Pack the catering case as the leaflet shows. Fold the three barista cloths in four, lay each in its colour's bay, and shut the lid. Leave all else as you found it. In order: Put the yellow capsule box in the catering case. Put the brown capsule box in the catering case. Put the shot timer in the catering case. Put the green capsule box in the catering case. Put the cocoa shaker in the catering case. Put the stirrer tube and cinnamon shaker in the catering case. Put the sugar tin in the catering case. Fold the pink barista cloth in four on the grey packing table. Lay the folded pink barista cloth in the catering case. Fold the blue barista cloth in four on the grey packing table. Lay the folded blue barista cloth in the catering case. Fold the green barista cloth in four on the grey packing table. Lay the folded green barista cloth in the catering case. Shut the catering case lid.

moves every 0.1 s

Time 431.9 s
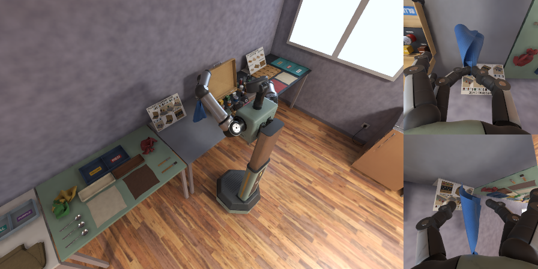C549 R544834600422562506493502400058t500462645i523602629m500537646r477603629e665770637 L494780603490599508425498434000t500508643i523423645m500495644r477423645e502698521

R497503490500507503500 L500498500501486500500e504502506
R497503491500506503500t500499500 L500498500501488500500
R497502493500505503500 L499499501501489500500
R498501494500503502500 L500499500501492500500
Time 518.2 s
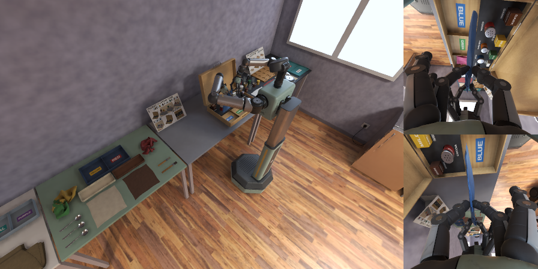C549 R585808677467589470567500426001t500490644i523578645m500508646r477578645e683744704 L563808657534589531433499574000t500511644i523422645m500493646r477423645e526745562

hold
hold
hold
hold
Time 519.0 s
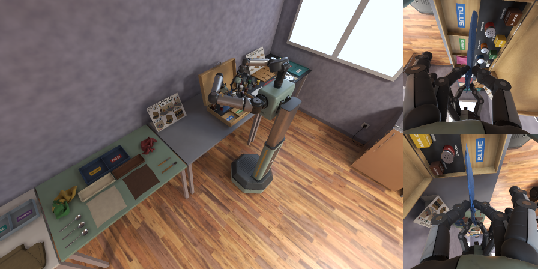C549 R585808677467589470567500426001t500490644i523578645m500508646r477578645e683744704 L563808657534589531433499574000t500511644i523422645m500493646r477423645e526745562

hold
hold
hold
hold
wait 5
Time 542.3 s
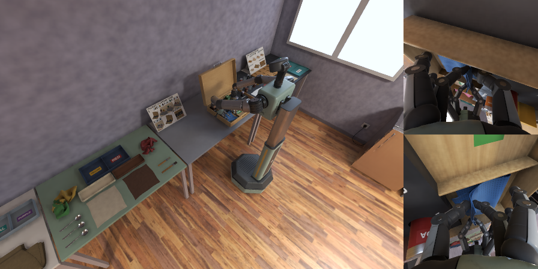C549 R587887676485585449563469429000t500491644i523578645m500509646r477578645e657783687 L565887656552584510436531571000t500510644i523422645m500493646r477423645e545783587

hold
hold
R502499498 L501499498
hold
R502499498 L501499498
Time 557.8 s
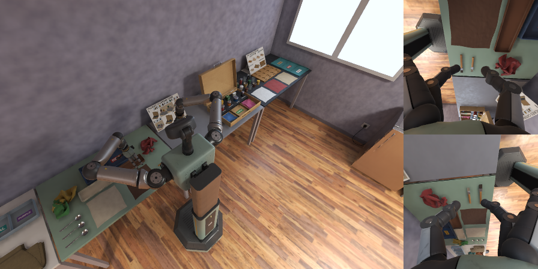C549 R446813533489599491566500425040t500471645i523603629m500528647r477600632e526725536 L359813456510599509434500575040t500530645i523397629m500472647r477398629e345726377

B499568500
B498568500
B498565500
B499564499
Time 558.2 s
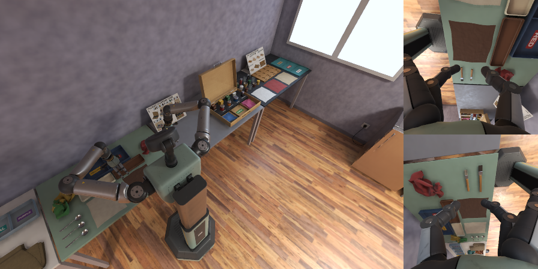C549 R424813512489599491566500425040t500471645i523603629m500528647r477600632e504725516 L337813435510599509434500575040t500530645i523397629m500472647r477398629e323726357

B499563499
B499561500
B499560500
B499557500
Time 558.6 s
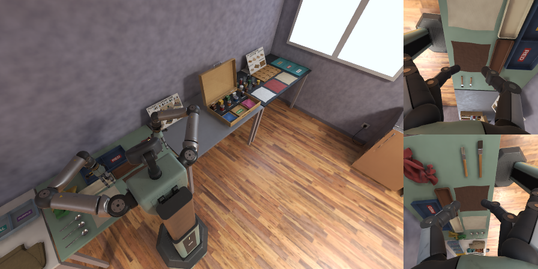C549 R404813494489599491566500424040t500471645i523603629m500528647r477600632e484725498 L317813417510599509434500575040t500530645i523397629m500472647r477398629e303726339

B499555500
B499553500
B499550499
B499548500
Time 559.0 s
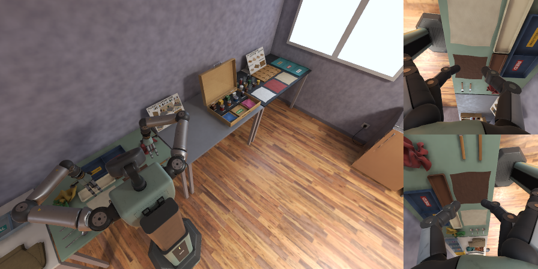C549 R387813479490599492565500424040t500471645i523603629m500528647r477600632e467725482 L300813402511599509434500575040t500530645i523397629m500472647r477398629e286726323

B499546500
B499542500
B499540500
B499538500
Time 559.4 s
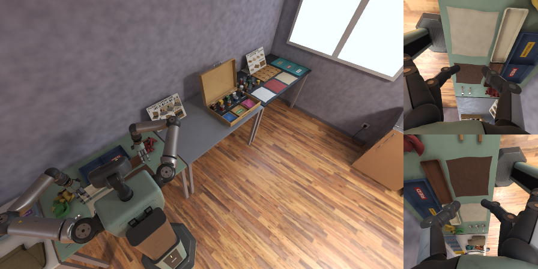C549 R372813466489599492566501424040t500471645i523603629m500528647r477600632e453725469 L286813389510599509434500575040t500530645i523397629m500472647r477398629e272726311

B499535499
B499532500
B499529500
B500526500
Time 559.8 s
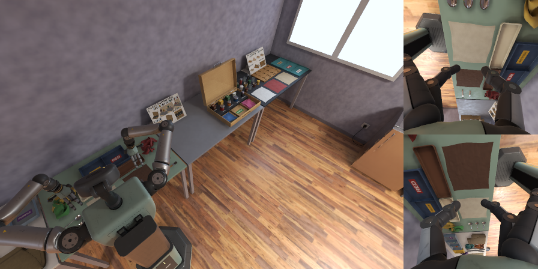C549 R362813456490599492565501424040t500471645i523603629m500528647r477600632e442725460 L275813379511599509434500575040t500530645i523397629m500472647r477398629e261726301

B500524500
B500520500
B499517500
B499514500
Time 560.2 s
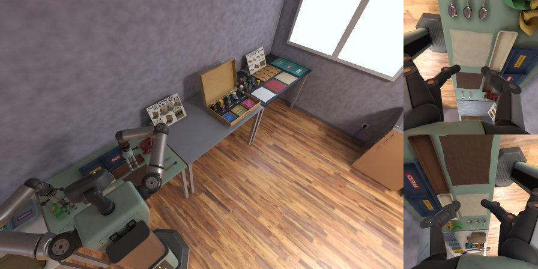C549 R355813450490599492565500424040t500471645i523603629m500528647r477600632e435725454 L268813373511599509434500575040t500530645i523397629m500472647r477398629e254726295

B500510500
B500506500
B500504500
hold
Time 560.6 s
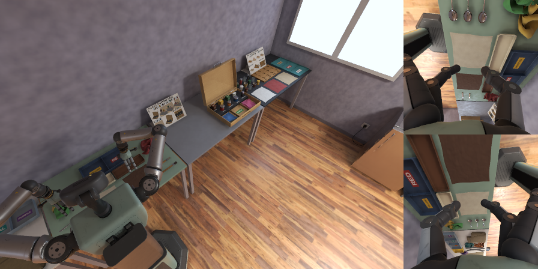C549 R353813448489599492565501424040t500471645i523603629m500528647r477600632e433725451 L266813371510599509434500575040t500530645i523397629m500472647r477398629e252726293

hold
hold
hold
hold
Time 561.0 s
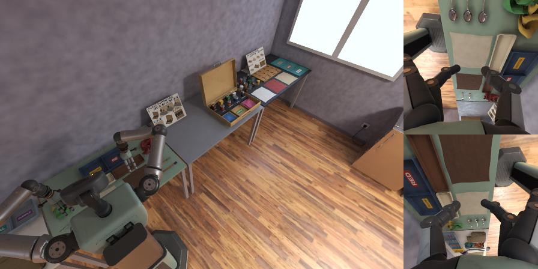C549 R353813448489599491565500424040t500471645i523603629m500528647r477600632e433725451 L266813371510599509434500575040t500530645i523397629m500472647r477398629e252726293

hold
B500505500
B500514500
B500524501
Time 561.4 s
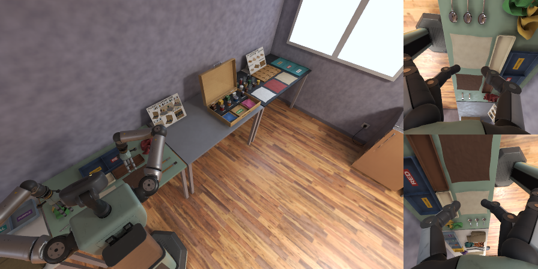C549 R351813446489599491565500424040t500471645i523603629m500528647r477600632e431725450 L264813370510599509434500575040t500530645i523397629m500472647r477398629e250726291

B500534501
B500543502
B500550502
B500557502
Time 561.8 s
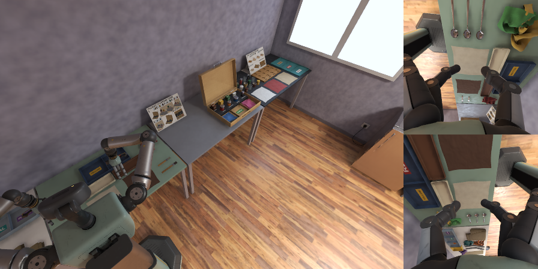C549 R334813432489599491566501425040t500471645i523603629m500528647r477600632e416725438 L248813355510599509434500575040t500530645i523397629m500472647r477398629e237726278

B501561502
B501563502
B500565502
B500564502
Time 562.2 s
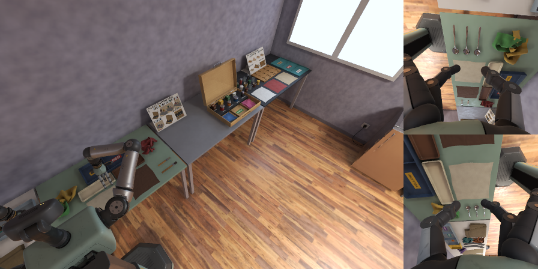C549 R312813414489599491566500425040t500471645i523603629m500528647r477600632e395725420 L226813336510599509433500575040t500530645i523397629m500472647r477398629e216726260

B500561503
B500557502
B500551502
B501545502
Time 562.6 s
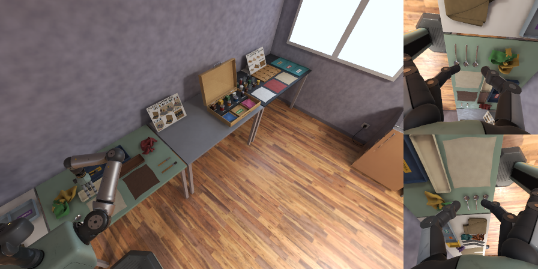C549 R293812397490599492567501426040t500471645i523603629m500528647r477600632e375725404 L207813318510599510433500574040t500530645i523397629m500472647r477398629e197726242

B500535501
B500526501
B500516501
hold
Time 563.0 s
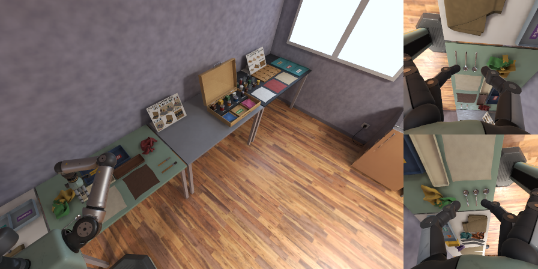C549 R285813390490599491567500426040t500471645i523603629m500528647r477600632e366726396 L200813312510599510433500574040t500530645i523397629m500472647r477398629e188726234

hold
R502501501 B500500500
R497504497500503501500
R490508492499507502500
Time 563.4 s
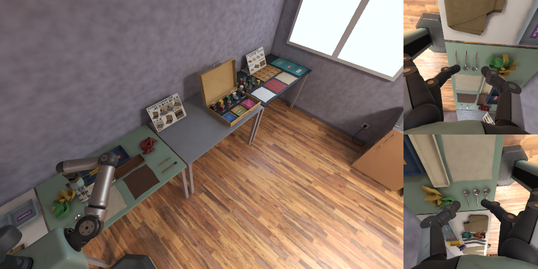C549 R285814390488599491564501423040t500471645i523603629m500528647r477600632e365726396 L201813313510599509433500574040t500530645i523397629m500472647r477398629e188726233

R483514487499510504500
R481520485498513506500
R480523485498515506500
R481523487498515506500
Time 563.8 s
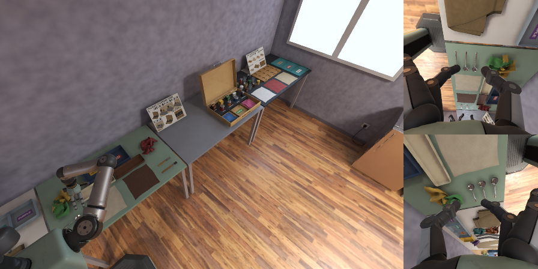C549 R275823384480598492548503412040t500471645i523603629m500528647r477600632e362732398 L200813312510599509433500574040t500530645i523397629m500472647r477398629e188726233

R481521485498515506500
R481520484498515507500
R481519484498514507500
R481521485498514506500e488515502
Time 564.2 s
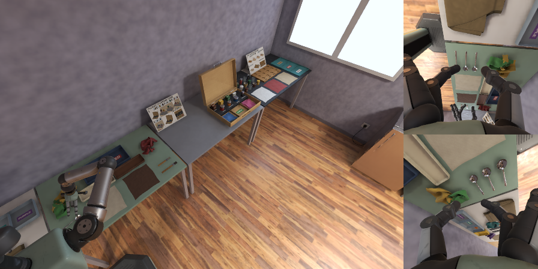C549 R267832378469595494527503404040t500471645i523603629m500528647r477600632e358740399 L200813312510599509433500574040t500530645i523397629m500472647r477398629e188726233

R481521487498515506500e485515501
R481521487498515506500
R481522487498515506500
R482522486499515506500
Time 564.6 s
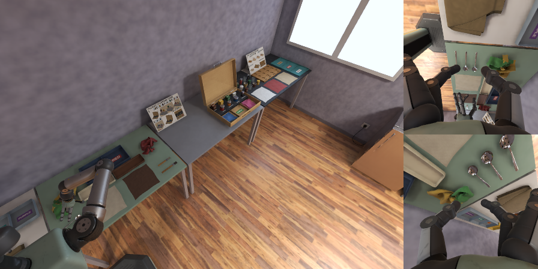C549 R258842372461592499504501400040t500471645i523603629m500528647r477600632e351747399 L200813312510599509433500574040t500530645i523397629m500472647r477398629e188726233

R483522487500515506500
R483523488500515505500
R483523491501515504500
R482524493502515503500e471519493
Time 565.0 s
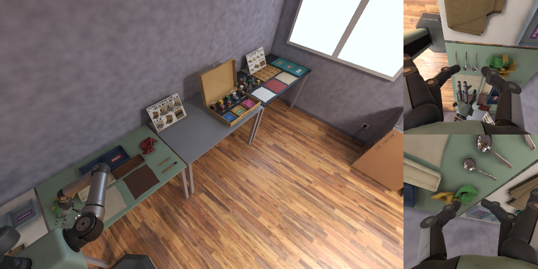C549 R249853368456589510481501402040t500471645i523603629m500528647r477600632e342757397 L200813312510599509433500574040t500530645i523397629m500472647r477398629e188726233

R482524494502515503500e470519491
R482523493502515504500e471522489
R483522492502516504500e471524486
R483523491502516503500e470525484
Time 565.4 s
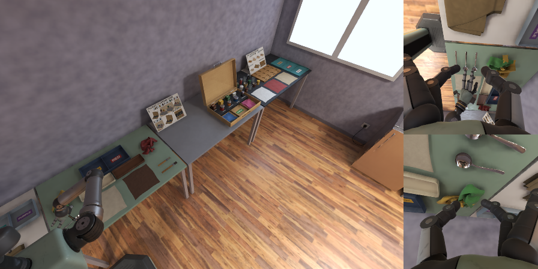C549 R241863365455587523458502409040t500471645i523603629m500528647r477600632e330766392 L200813312510599509433500574040t500530645i523397629m500472647r477398629e188727233

R482524490502515503500e470526481
R483525490502515504500e472527479
R482524491502516504500
R482523492502515503500
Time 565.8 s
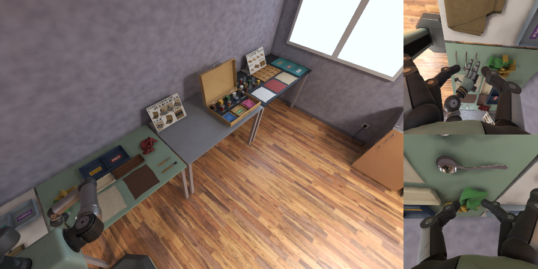C549 R232874362458584535438501422040t500471645i523603629m500528647r477600632e317778383 L200813312510599509433500574040t500530645i523397629m500472647r477398629e188727233

R484519493501513503500
R487517494501511503500
R491512496501508502500
R495507497501506501500
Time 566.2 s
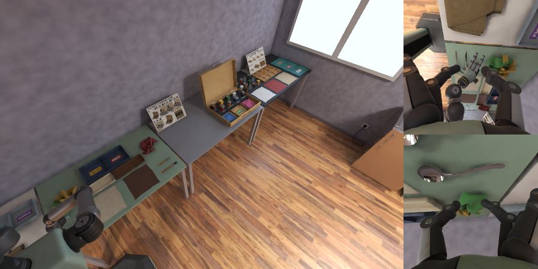C549 R227881359462582542427501432040t500471645i523603629m500528647r477600632e310786373 L200813312510599509433500574040t500530645i523397629m500472647r477398629e188726233

R498503499
hold
R502499500
hold
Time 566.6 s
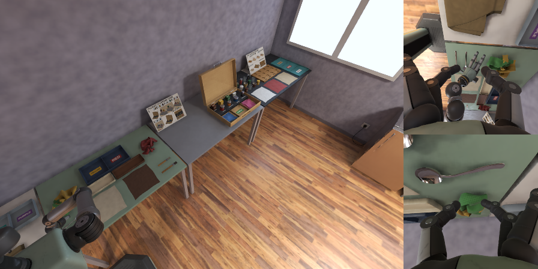C549 R226882359462582543425501433040t500471645i523603629m500528647r477600632e309788372 L200813312510599509433500574040t500530645i523397629m500472647r477398629e188726233

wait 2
R501499501
hold
R501499501
hold
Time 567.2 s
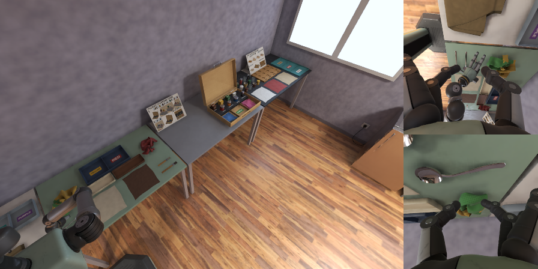C549 R226882360462582543426501433040t500471645i523603629m500528647r477600632e309787372 L200813312510599509433500574040t500530645i523397629m500472647r477398629e188727233

hold
hold
R500499504499500500500t500498500m500502500
R498500509498500499500t500499500m500501500
R496501516497500498500t500495500m500505500
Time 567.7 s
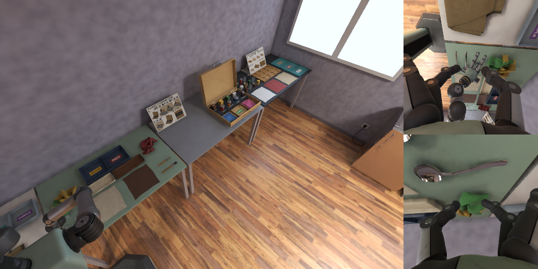C549 R226882362463583542425500433041t500470645i523603629m500529647r477600632e309787372 L200813312510599509433500574040t500530645i523397629m500472647r477398629e188727233

R495502520497500497500t500499500m500501500
R495503521496500497500t500496500m500504500e496493500
R495504519496500497500t500499500m500501500
R495506517496500497500t500496500m500504500
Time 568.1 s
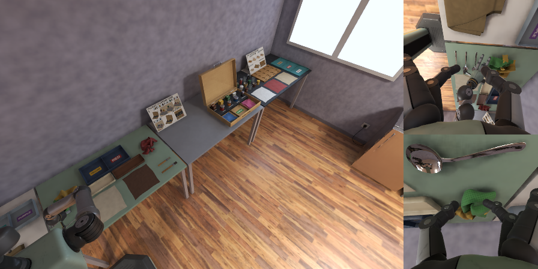C549 R223884370467587537425501433047t500467645i523603629m500532647r477600632e308784373 L200813312510599510433500574040t500530645i523397629m500472647r477398629e188726233

R495509515497500498500t500493500m500507500
R495512514497500498500m500506500
R496515512498500498500
R495515509498500499500
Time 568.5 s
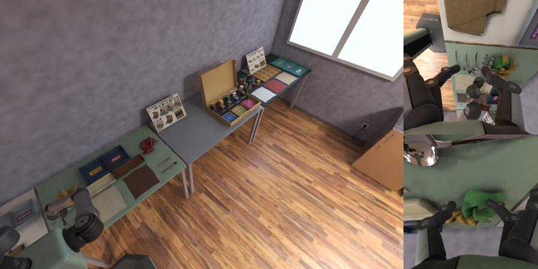C549 R220890376470589534425501433058t500462645i523603629m500537647r477600632e305786369 L200813312510599509433500574040t500530645i523397629m500472647r477398629e188726233

R496512508498500499500
R497508506
R498505504
R500502502500500500500
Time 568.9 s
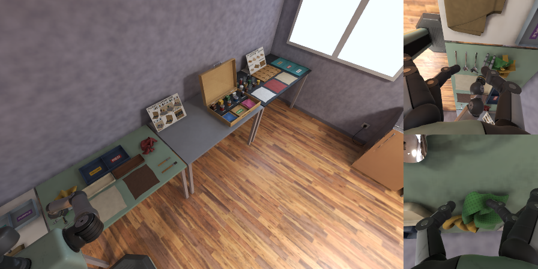C549 R218895379472590532425500433059t500461645i523603629m500537647r477600632e303788365 L200813312510599509433500574040t500530645i523397629m500472647r477398629e188726233

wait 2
Rt500502500m500498500
Rt500501500
Rt500507499i500498502m500490498r500502498
Rt500501500i500500501m500499500r500503497
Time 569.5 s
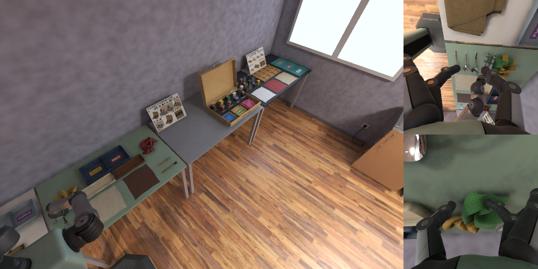C549 R218895379472590532425500433056t500462645i523603629m500535647r477600632e302788365 L200813312510599509433500574040t500530645i523397629m500472647r477398629e188726233

Rt500503500m500496500
Rm500502500r500503498
Rm500498500r500504497
Rt500505500i500501499m500497500
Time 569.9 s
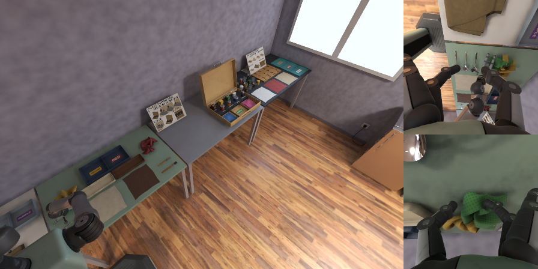C549 R218895379472590532425500433051t500465645i523601630m500533646r477601631e302788365 L200813312510599509433500574040t500530645i523397629m500472647r477398629e188726233

Rt500505499i500501499m500492499r500501499
Rt500501500m500499500r500501499
Rt500501500m500499500
Rt500501501i500502498m500502501
Rt500501500m500499500
Rt500505500m500496500
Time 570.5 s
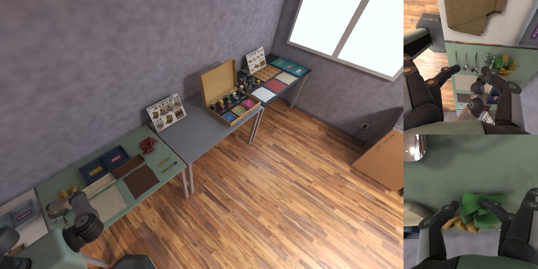C549 R218895379472590532425500433044t500468645i523601631m500529647r477601631e302788365 L200813312510599509433500574040t500530645i523397629m500472647r477398629e188726233

Rt500501500i500502498m500499500
Rt500507499i500501499m500491498r500501499
Rt500501500i500502498m500499500r500502498
Rt500502500m500497500
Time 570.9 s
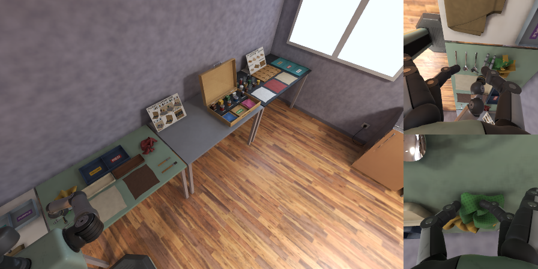C549 R218895379472590532425500433034t500472645i523600632m500524646r477600631e302788365 L200813312510599509433500574040t500530645i523397629m500472647r477398629e188726233

Rt500510498i500501499m500487497r500500499
Rt500518495i500498502m500475491r500497502
Rt500522492i500495504m500470487r500494505
Rt500519493i500493505m500477489r500494504
